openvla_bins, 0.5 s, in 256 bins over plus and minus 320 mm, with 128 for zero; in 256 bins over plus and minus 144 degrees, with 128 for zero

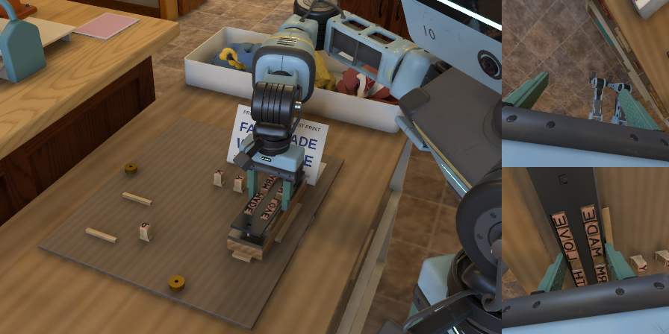R 36 60 1057, -2 81 58, -91 -26 33, 58. L 159 192 431, -2 81 59, -23 -58 78, 110. Base. Camera 737, 2 -81 -59

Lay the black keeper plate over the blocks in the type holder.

128 131 130 128 128 128 112 128 128 128 128 128 128 255 128 128 128
